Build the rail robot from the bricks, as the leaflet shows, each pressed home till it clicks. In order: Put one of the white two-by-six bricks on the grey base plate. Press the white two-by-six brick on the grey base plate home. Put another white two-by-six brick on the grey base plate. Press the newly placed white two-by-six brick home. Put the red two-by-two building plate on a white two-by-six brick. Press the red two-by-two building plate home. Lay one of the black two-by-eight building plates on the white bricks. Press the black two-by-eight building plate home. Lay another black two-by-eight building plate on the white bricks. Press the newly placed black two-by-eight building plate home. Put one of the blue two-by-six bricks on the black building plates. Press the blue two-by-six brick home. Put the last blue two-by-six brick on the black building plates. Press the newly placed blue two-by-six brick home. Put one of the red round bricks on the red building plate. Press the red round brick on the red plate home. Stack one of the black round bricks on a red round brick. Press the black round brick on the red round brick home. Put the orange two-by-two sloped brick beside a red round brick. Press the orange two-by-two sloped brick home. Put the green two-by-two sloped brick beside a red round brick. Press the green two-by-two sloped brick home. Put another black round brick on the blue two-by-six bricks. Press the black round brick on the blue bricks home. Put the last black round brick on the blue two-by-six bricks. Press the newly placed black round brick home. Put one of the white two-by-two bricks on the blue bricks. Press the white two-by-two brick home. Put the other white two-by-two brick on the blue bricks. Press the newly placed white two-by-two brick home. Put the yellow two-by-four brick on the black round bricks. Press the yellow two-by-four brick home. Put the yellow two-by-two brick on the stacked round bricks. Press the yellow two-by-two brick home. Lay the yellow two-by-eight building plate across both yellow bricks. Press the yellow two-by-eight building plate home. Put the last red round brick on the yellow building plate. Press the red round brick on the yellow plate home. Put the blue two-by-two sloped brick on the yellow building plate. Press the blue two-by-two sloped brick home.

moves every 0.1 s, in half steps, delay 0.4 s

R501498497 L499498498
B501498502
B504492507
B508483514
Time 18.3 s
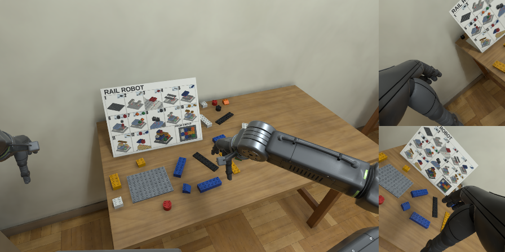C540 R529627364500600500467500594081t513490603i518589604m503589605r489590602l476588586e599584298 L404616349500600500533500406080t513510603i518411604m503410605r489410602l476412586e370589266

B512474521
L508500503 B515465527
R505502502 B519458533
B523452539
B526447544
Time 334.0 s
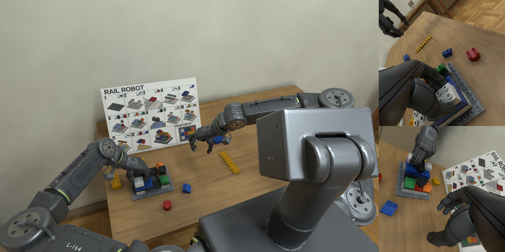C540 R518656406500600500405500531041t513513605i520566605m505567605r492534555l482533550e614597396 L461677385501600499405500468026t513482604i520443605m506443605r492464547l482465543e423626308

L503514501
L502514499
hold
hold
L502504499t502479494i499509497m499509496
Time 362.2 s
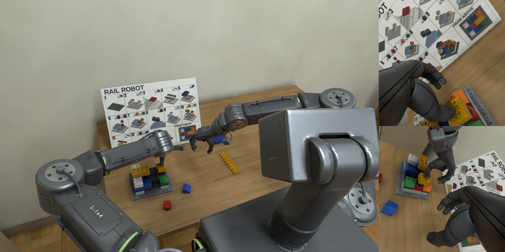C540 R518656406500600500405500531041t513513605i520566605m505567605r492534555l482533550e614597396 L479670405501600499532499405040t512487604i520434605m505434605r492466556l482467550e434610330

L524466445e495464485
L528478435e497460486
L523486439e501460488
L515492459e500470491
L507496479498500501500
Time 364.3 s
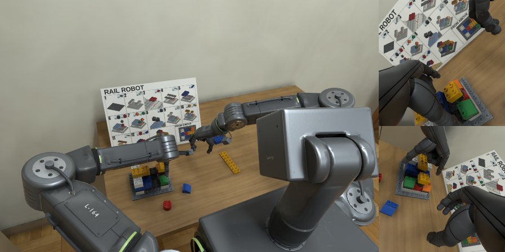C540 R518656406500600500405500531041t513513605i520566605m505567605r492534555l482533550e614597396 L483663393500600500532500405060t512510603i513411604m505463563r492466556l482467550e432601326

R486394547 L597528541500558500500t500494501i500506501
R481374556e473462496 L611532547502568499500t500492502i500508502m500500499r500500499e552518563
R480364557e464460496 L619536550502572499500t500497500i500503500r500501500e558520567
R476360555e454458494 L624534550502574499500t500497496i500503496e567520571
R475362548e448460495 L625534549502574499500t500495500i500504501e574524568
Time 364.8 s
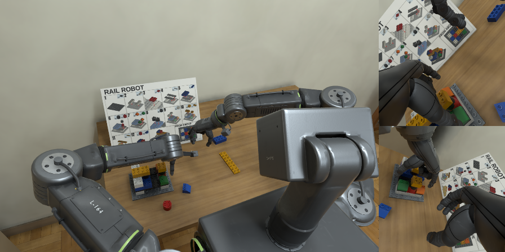C540 R516645412500600500405500531041t513513605i520566605m505567605r492534555l482533550e613594395 L493666398499600499512499401054t512506604i513416605m505464563r492466556l482467550e436603332

R480384539e451466496 L624532550504574498500t501483501i501517500m500500498r500500498l500500498e582524564
R488412529501500502500e462474495 L622534551503574496500t500500498i500503494m500500501r500499500l500501500
R495450516 L620536552503574496500t500501493i500498493l500500501
L618538552501572497500t499503490i499495491l500500501
L619534554504572498500t500496490i500500494
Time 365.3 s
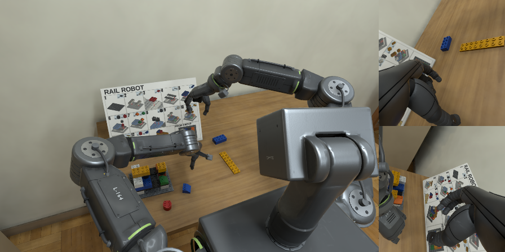C540 R512617423500600500405500531041t513513605i520566605m505567605r492534555l482533550e604585394 L518674409499600499461498408039t513496605i513426606m505464561r492467555l482467550e451607346

R499498498500500500500 L618530552504570498500t500497493i500503494e622602537
L601524545504560498500t500496495i500504495e623602526
L577520533503546496500t500497497i500504497e611586516
L545514518501528497500t500494500i500506500m500500499r500500499l500500499
Lt500499500i500501500r500501500l501500500
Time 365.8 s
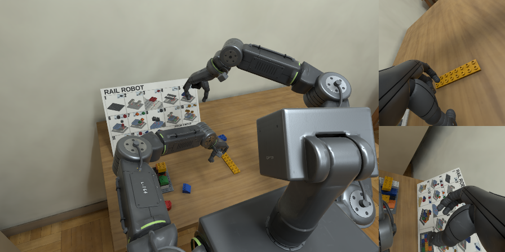C540 R511611426500600500405500530041t513513605i520566605m505567605r492534555l482533550e601583393 L543681421499600499420499440033t513492593i513429594m505464563r492466555l482467550e472619358

hold
Lt500501499i500499499
Lm500500501
hold
hold
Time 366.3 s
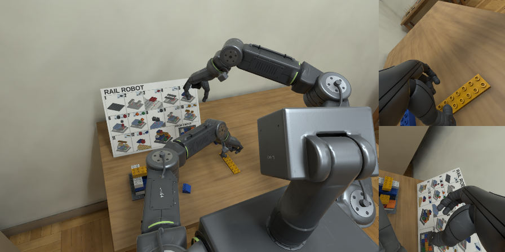C540 R511611426500600499405500530041t513513605i520566605m505567605r492534555l482533550e601583393 L553684426500600500409500459027t513488591i513433592m505464562r492467555l483467550e487630359

hold
R497498495
L496498497
hold
L498498496
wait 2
L498514496
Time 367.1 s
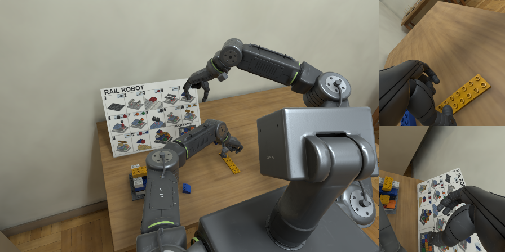C540 R511611425500600499405500530041t513513605i520566605m505567605r492534555l482533550e601583393 L553684426500600500409500458028t513489590i513433591m505464563r492467556l483467550e487630359

L497530495
L496546496
L497550495
L499546494
L500540491
L501526493
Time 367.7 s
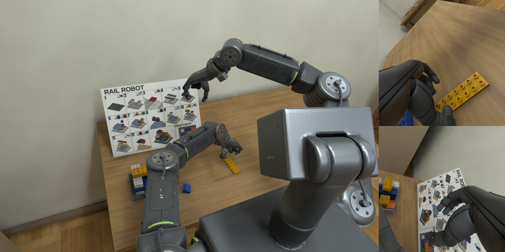C540 R511611425500600499405500530041t513513605i520566605m505567605r492534555l482533550e601583393 L553688425500600500409500458028t513489590i513433591m505464563r492467556l483467550e487633359

hold
L500504496
R499500498
Lt501498500i500502500
Lt502492500i501508501
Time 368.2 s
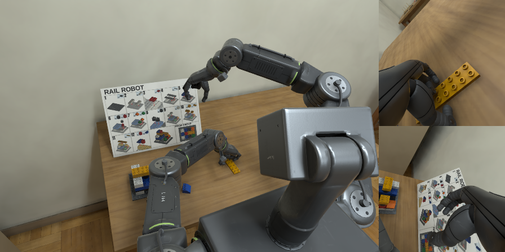C540 R511611425500600500405500530041t513513605i520566605m505567605r492534555l482533550e601583393 L553696425500600500409500458027t513489590i513433591m505464563r492467556l483467550e489637358

Lt502489500i501511501
Lt501492501i500504501
Lt501495499i501505499m500500498r500499499l500500499
Lt501488496i502511495m500500497r500500497l500500498
Lt501484493i503517492
Lt501484494i503516493m500500497l500500498
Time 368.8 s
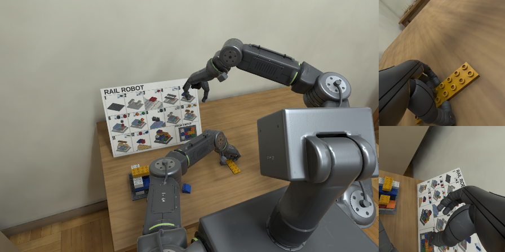C540 R511611425500600499405500530041t513513605i520566605m505567605r492534555l482533550e601583394 L553696425500600500409500459016t514481591i514440591m505464563r492467556l483467550e489637358

L499500498t502481493i504519492r500500498l500500498
L498494496m500500497r500500498
L498486496r500500498l501500498
L498474496t502481492m500500497r500500498
L498462496
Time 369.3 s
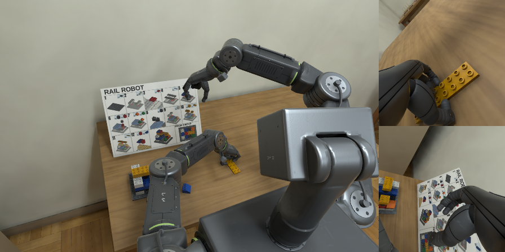C540 R511611425500600500405500530041t513513605i520566605m505567605r492534555l482533550e601583394 L553696425500600500409500458015t514480590i516440590m505463559r492467552l482467547e489637358

R498498496 L497456495t504480491i496518490m500500498r500500498l500500498
L497456495m500500498
L498460496
L501468497
L501478497i503518491m500499499r499499499l500499499
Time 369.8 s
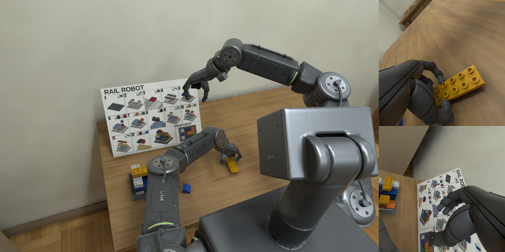C540 R511611425500600499405500530041t513513605i520566605m505567605r492534555l482533550e601583393 L553691425500600500409500458015t513480591i520441591m505463555r492467550l483467545e487634358

hold
hold
hold
hold
L493482495500498500500t502484492i501514493r500499499l500499500e488484499
